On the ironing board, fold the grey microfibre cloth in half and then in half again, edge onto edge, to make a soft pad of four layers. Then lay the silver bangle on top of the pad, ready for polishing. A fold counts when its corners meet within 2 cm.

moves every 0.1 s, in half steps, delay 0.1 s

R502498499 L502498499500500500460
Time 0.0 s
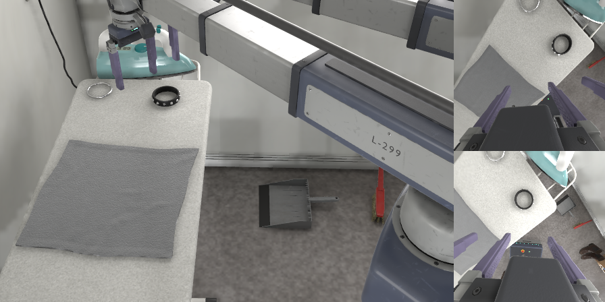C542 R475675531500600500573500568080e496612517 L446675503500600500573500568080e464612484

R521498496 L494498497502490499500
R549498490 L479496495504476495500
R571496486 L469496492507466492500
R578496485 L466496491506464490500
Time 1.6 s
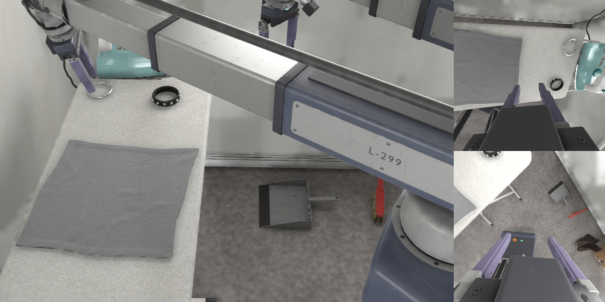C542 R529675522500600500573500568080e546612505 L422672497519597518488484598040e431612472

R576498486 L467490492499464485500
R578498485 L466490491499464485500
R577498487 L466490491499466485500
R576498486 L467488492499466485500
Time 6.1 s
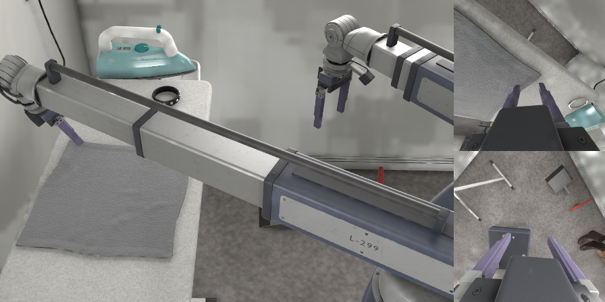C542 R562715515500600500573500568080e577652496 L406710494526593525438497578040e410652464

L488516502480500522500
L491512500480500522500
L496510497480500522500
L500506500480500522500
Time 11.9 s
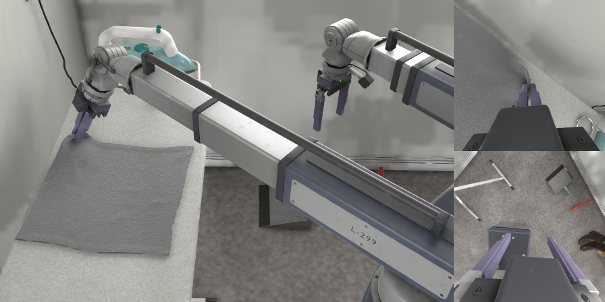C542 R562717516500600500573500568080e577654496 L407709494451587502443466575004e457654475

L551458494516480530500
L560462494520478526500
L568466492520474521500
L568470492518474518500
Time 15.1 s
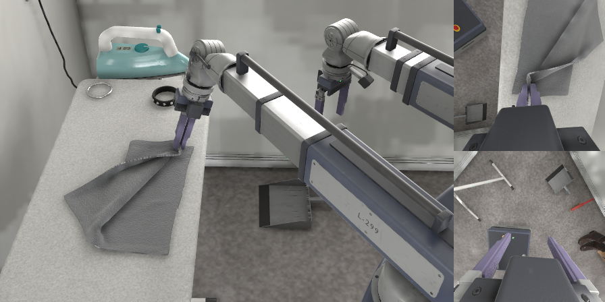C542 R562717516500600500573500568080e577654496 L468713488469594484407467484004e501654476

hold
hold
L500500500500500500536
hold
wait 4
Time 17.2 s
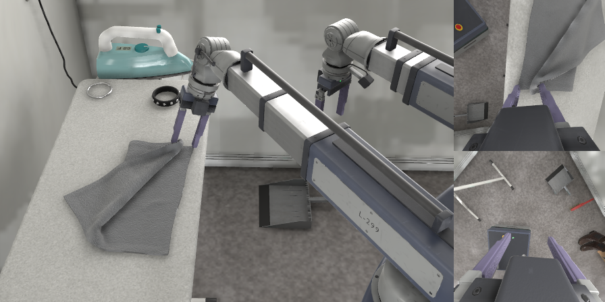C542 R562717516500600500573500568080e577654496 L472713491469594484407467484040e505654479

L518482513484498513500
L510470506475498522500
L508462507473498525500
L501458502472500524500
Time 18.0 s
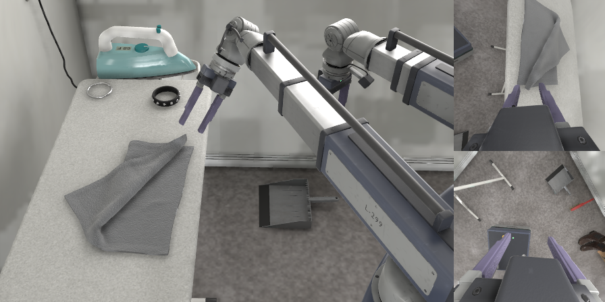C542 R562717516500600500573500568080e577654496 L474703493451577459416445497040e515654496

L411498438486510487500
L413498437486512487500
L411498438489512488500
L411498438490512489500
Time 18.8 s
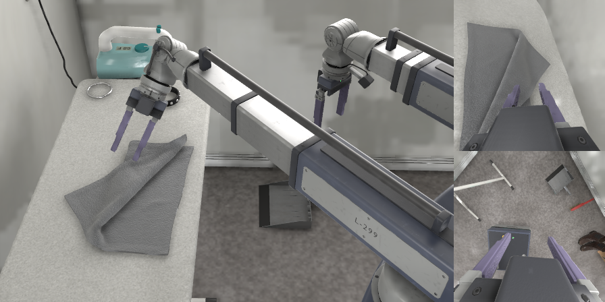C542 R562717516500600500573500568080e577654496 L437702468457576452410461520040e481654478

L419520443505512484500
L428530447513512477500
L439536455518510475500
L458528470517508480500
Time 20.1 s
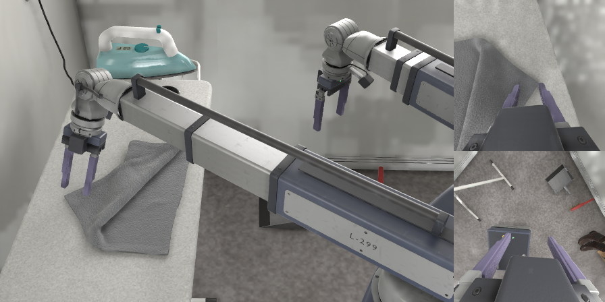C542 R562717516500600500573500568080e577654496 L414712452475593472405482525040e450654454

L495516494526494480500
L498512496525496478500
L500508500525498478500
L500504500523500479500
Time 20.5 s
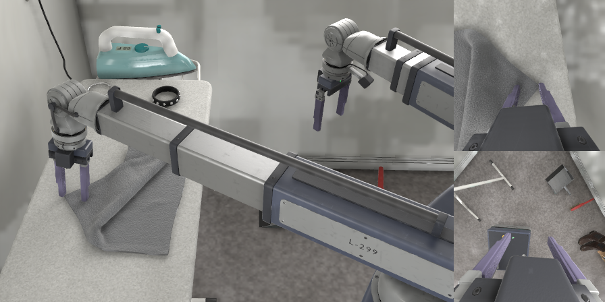C542 R562717516500600500573500568080e577654496 L413716451490599489402492518040e441654445

L500500500516500487500
hold
hold
hold
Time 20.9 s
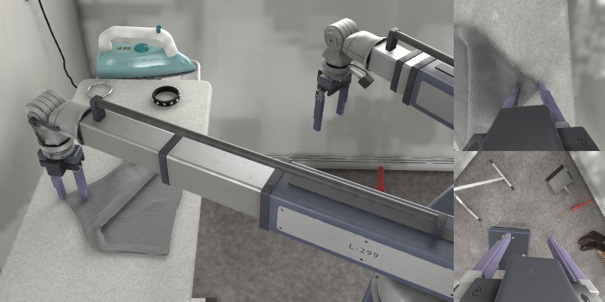C542 R562717516500600500573500568080e577654496 L413717451500600501402500518040e435654439

L500498500498500501490
L500498500500500500490
L500498500500500500490
hold
hold
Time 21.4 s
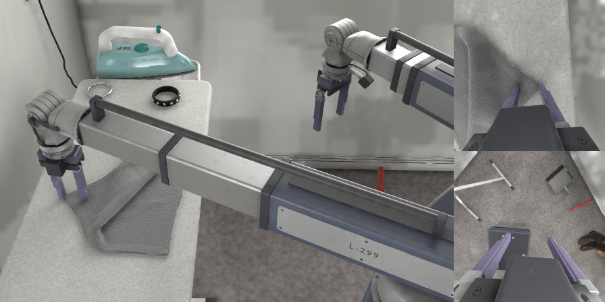C542 R562717516500600500573500568080e577654496 L413717451500600501402500518040e435654439

L500498500498500501490
L500498500500500500490
L500498500501500502490
L500498500501500502490
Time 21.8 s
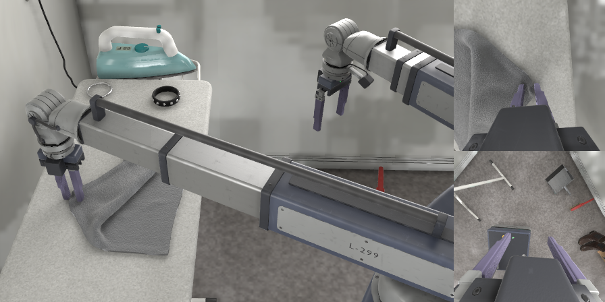C542 R562717516500600500573500568080e577654496 L413717451500600500402500518021e435654439

L500498500500500500493
L500498500500500500495
hold
hold
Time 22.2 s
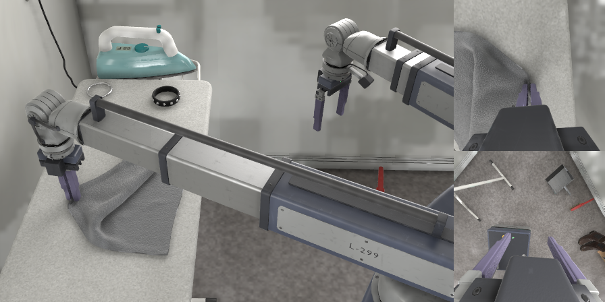C542 R562717516500600500573500568080e577654496 L413717451500600500402500518005e435654439

hold
L500498500500500500490
hold
hold
hold
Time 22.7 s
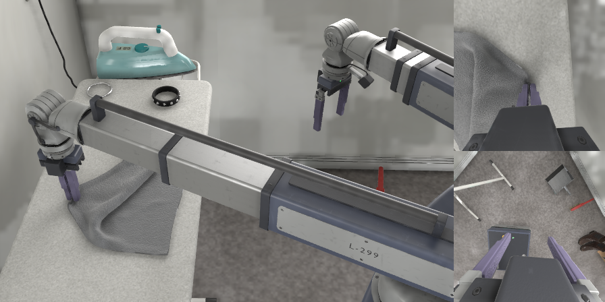C542 R562717516500600500573500568080e577654496 L413717451500600500402500518004e435654439

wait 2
L500498500511500512500
L500494500523500522500
L504488498528500528500
L504482498528502528500
L505476497528502528500
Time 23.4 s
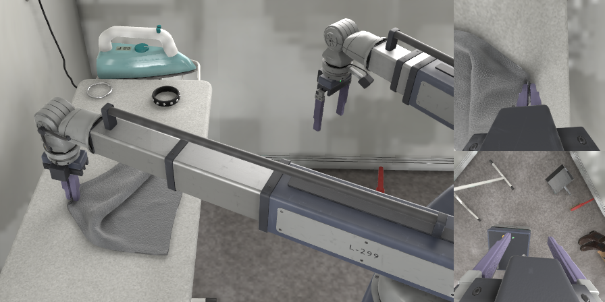C542 R562717516500600500573500568080e577654496 L413716451488598513402486517004e443654432

L509470495528504528500
L514466493526506529500
L521462489524508528500
L529458483522510529500
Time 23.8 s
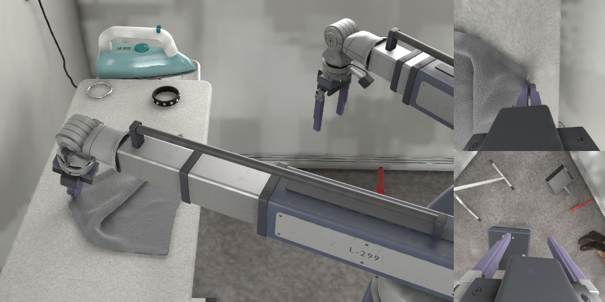C542 R562717516500600500573500568080e577654496 L414711450470590532408464515004e456654420

L539454475520512530500
L551456469516518530500
L558460468510518528500
L540474477506512520500
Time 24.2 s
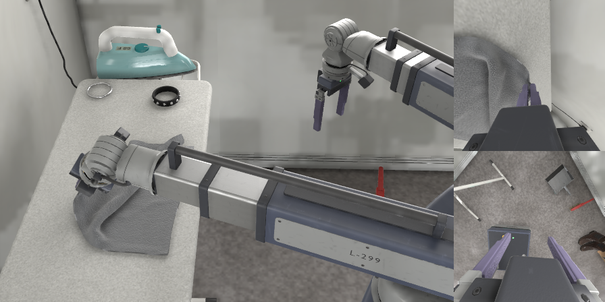C542 R562717516500600500573500568080e577654496 L422702445457577547419444517004e473654406

hold
hold
hold
hold
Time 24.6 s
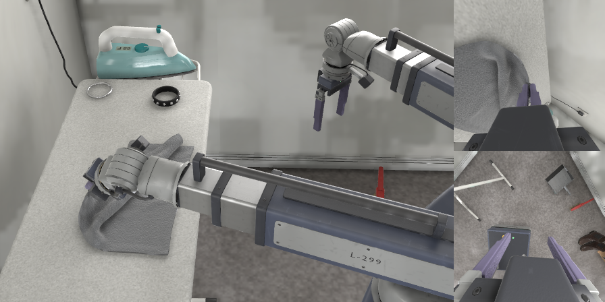C542 R562717516500600500573500568080e577654496 L427699442453572552425437519004e480654401

L536490482503516505500
L570484461506530511500
L591486446503536510500
L591498446497536506500
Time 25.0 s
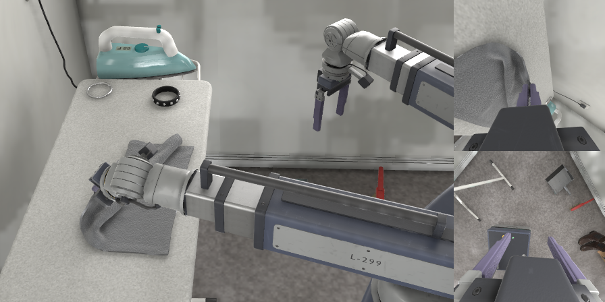C542 R562717516500600500573500568080e577654496 L434698438456569557429434526004e485654395

L585514451489536501500
L577526458482534496500
L565538464475528491500
L551542472471522488500
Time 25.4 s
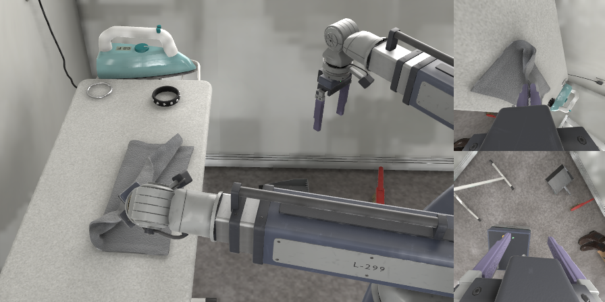C542 R562717516500600500573500568080e577654496 L452700428470573562439436546004e495654384

L535544480468518485500
L522542486467512483500
L512540492465508484500
L505532497466504486500
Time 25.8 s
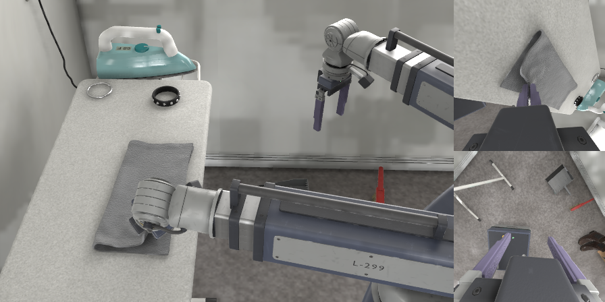C542 R562717516500600500573500568080e577654496 L460709423485587548441454566004e493654387

L502520499478502491500
hold
hold
hold
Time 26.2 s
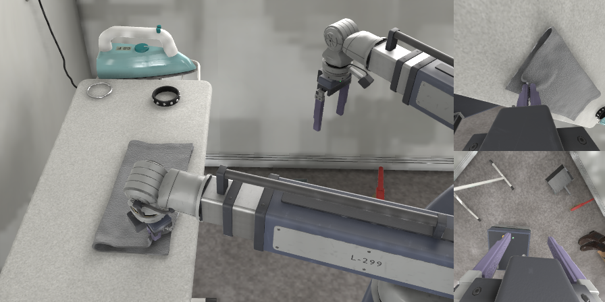C542 R562717516500600500573500568080e577654496 L460713422492594533440469574004e489654394

L500498500500500500540
L500498500500500500540
L500500500500500500540
L500500500500500500540
L500500500500500500540
L500500500500500500535
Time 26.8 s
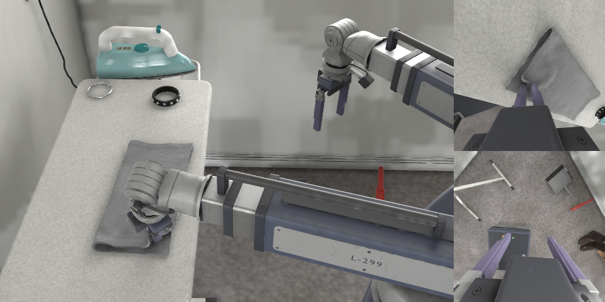C542 R562717516500600500573500568080e577654496 L460713422492594533440469573016e489654394

hold
hold
hold
hold
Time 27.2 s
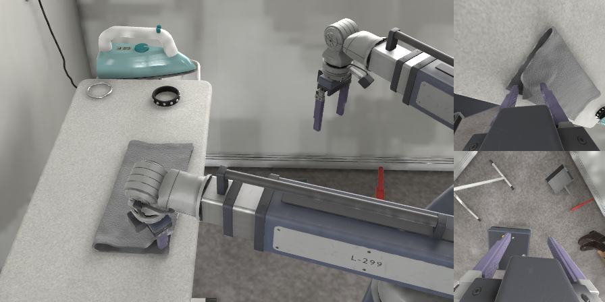C542 R562717516500600500573500568080e577654496 L460713422492594533440469574051e489654394

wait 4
L504498495
L511498486
L518500477
L521500476
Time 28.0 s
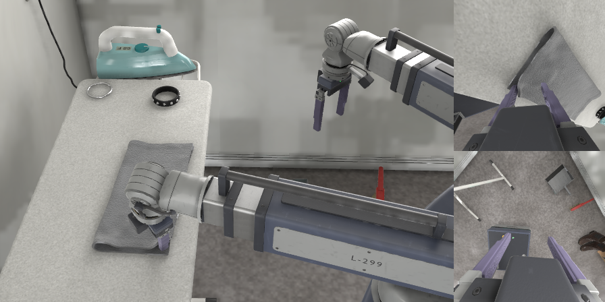C542 R562717516500600500573500568080e577654496 L461713421492594533440469573051e490654393

L517494480508500498500
L510482488522502495500
L507470492534502496500
L507460492538504496500
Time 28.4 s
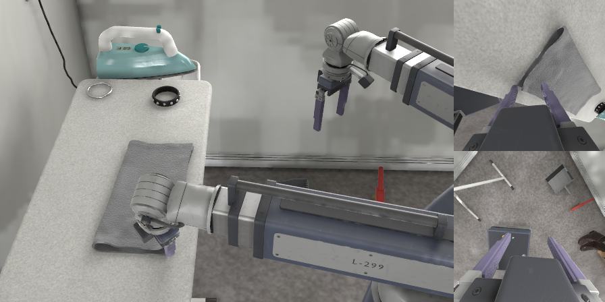C542 R562717516500600500573500568080e577654496 L465712417494592540440465572051e493654386

L504460491535510498500
L494468497525518501500
L484480504515528503500
L474490511507534510500
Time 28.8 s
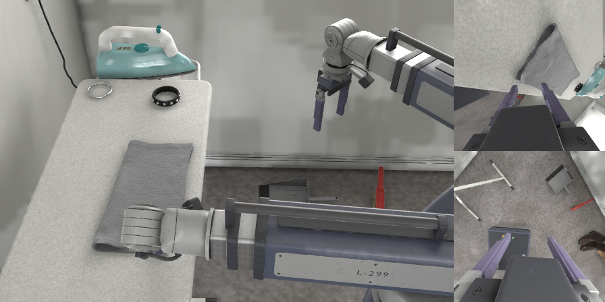C542 R562717516500600500573500568080e577654496 L465704415499580560444450566051e491654375

L470496516503534514500
L470498516502534517500
L472498515501532520500
L472500515503532523500
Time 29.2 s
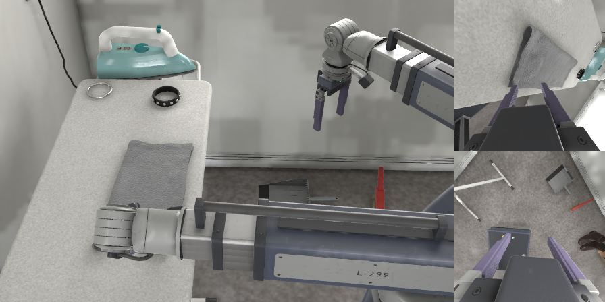C542 R562717516500600500573500568080e577654496 L459703418507578562466443575051e480654377

L472500515501530524500
L471504513499530525500
L473510514494528523500
L475518513486526521500
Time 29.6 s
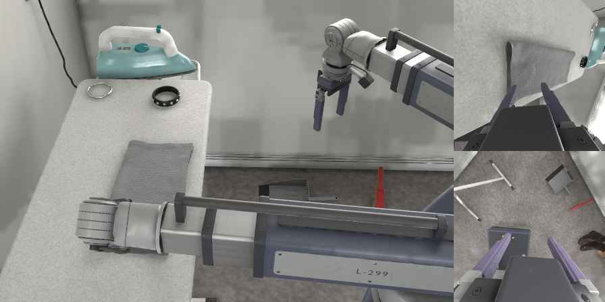C542 R562717516500600500573500568080e577654496 L453704421507579561493439579051e473654379

L482518509486520516500
L491510505
L498502501496502502500
hold
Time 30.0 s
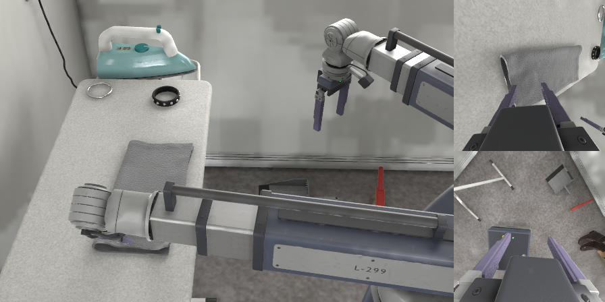C542 R562717516500600500573500568080e577654496 L449707423506584554512446583051e470654385

hold
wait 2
L502496499
R500496500 L502494499
hold
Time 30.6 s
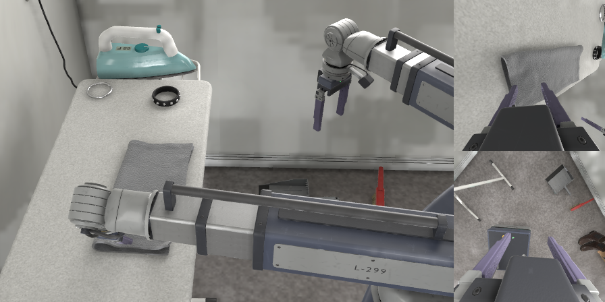C542 R562717516500600500573500568080e577654496 L449707423507584554511446583051e470654385

R500496500
hold
hold
L501512502488500502500
L501524502475500504500
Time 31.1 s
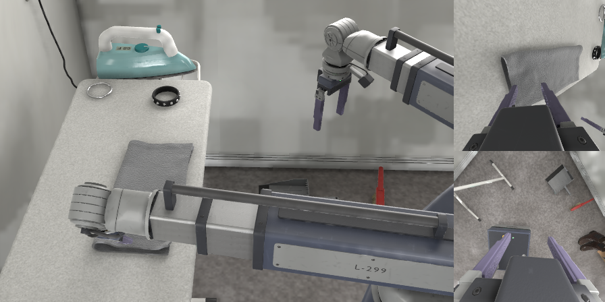C542 R562716516500600500573500568080e577654496 L449707423506584553511446584051e470654385

L501528502469500505500
L501526502468500503500
L501522502468500503500
L501520502468500503500
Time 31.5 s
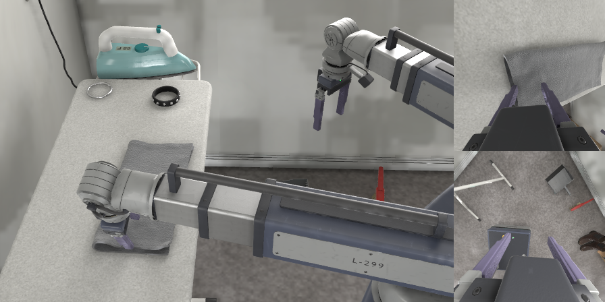C542 R562716516500600500573500568080e577654496 L449713423504594533513466593051e471654394

L502516499468500503500
L502512499468500503500
L502508499468500503500
L502504499471500504500
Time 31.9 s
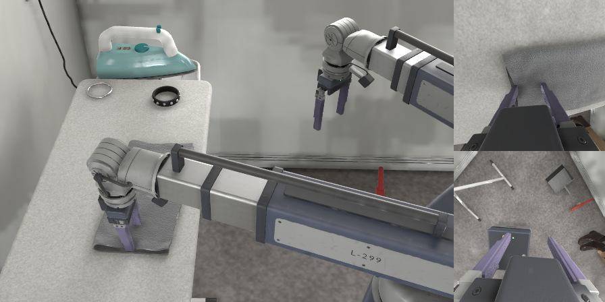C542 R562716516500600500573500568080e577654496 L449716424501599511513489598050e472654406

L501502497483500502500
hold
hold
L501500497500500500490
L501498497500500500490
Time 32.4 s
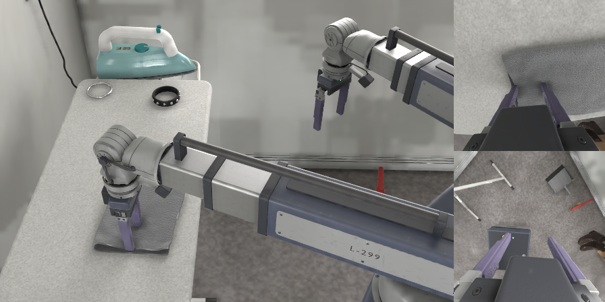C542 R562716516500600500573500568080e577654496 L449716424500600500514500599050e472654413

L502498499500500500490
L500498500500500500490
L500498500500500500490
L500498500499500498490
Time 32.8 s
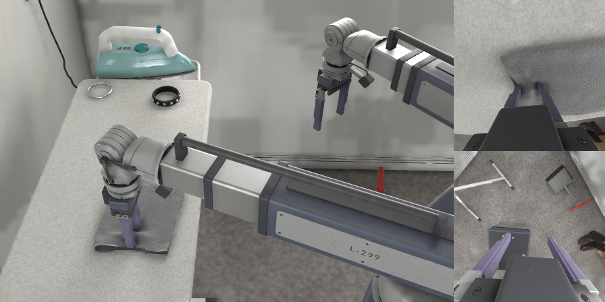C542 R562716516500600500573500568080e577654496 L450716423499600500513500599035e473654413

L500498500499500498490
L500498500502500499490
L499498498502500499490
L499498498500500500491
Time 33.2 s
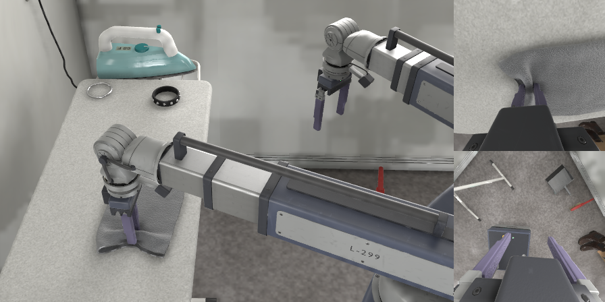C542 R562716516500600500573500568080e577654496 L450716424500600500513500599017e472654413

L500498500500500500493
L500498500500500500495
L500498500500500500495
hold
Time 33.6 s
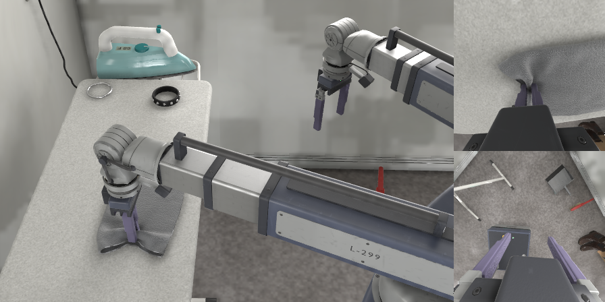C542 R562716516500600500573500568080e577654496 L449716423500600500513500599009e472654413

hold
L501498497487500505500
L501496497472500512500
L500490500465500516500
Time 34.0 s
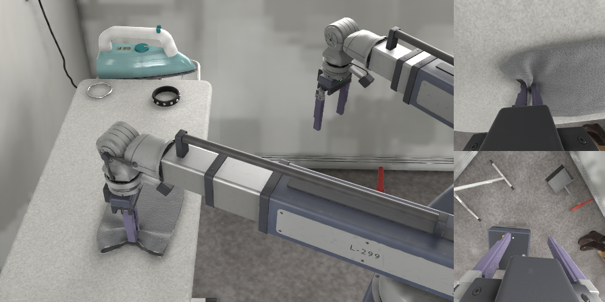C542 R562716516500600500573500568080e577654496 L450716424497600494513506599009e473654415

L500484500464500517500
L501478502464498517500
L503472505464498517500
L501466511465500516500
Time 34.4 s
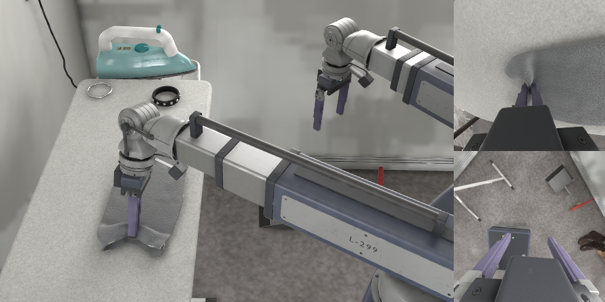C542 R561716516500600500573500568080e577654496 L450713424486594470510532594008e479654427

L502460517464500517500
L505454527464498517500
L507450539464498517500
L508448559465498516500
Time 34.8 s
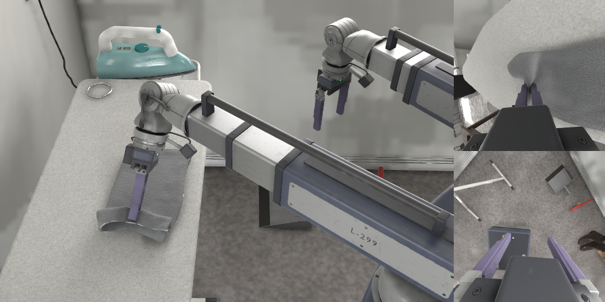C542 R562716516500600500573500568080e577654496 L450705428475581447505555583008e484654442

L510448576470496516500
L512456593476496515500
L512470602485496510500
L514488605496496505500
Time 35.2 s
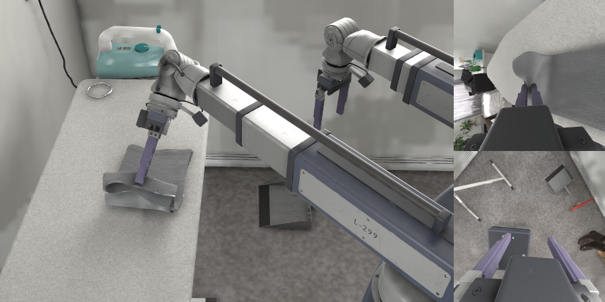C542 R562716516500600500573500568080e577654496 L453696445469567432496570571008e488654465

L513508604507496501500
L513530595520498494500
L511542578527498491500
L505530545520498492500
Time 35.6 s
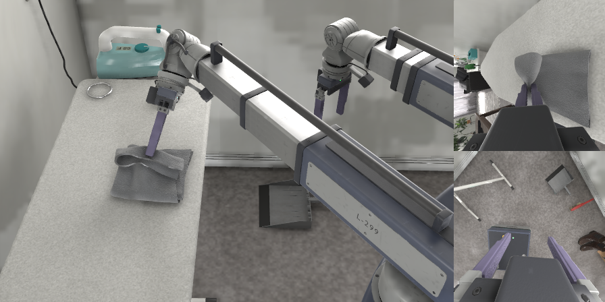C542 R562716516500600500573500568080e577654496 L455699466471572437496565576008e488654484

L501512515
hold
hold
hold
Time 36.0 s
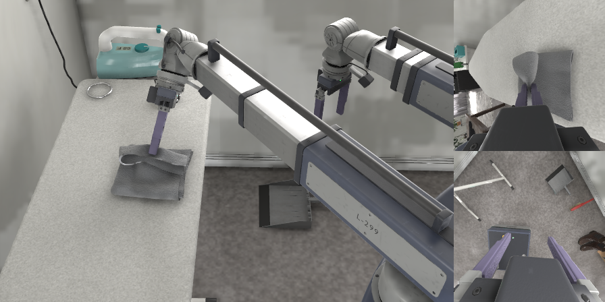C542 R562716516500600500573500568080e577654496 L456702470473576441497560580008e487654486

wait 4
L501520506515500494500
L503538514530498489500
L502544512536498486500
L501538506534500487500
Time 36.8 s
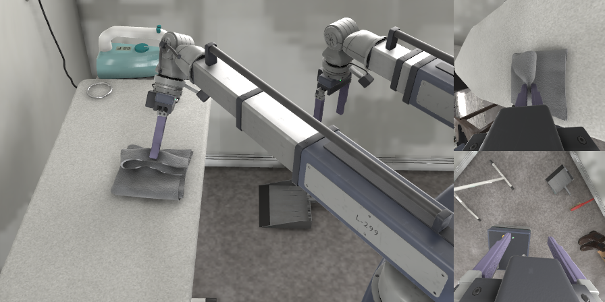C542 R562716516500600500573500568080e577654496 L456707472478584451499550587008e485654483

L501522502522500491500
L500508500
hold
hold
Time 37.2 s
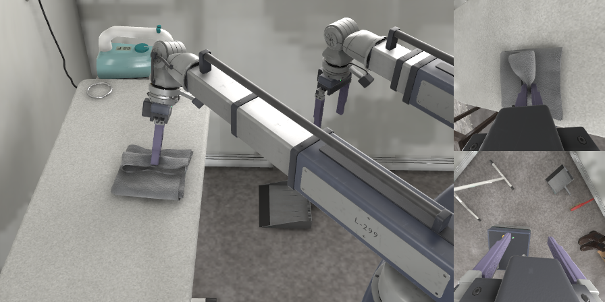C542 R562716516500600500573500568080e577654496 L456711472483591462501538592008e483654476

L502500499500500500540
L502500499500500500540
L502500499500500500540
L500500500500502500540
L500498500500500500540
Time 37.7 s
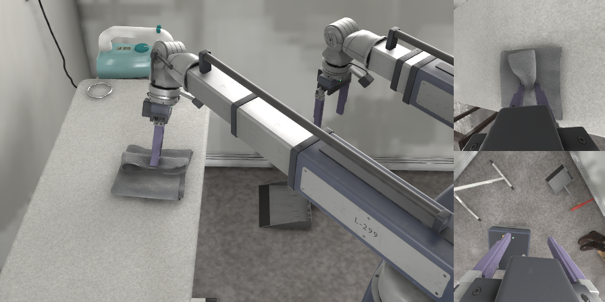C542 R562716516500600500573500568080e577654496 L456711472483591463501538592027e483654476

L499498498500500500539
hold
hold
L502498499
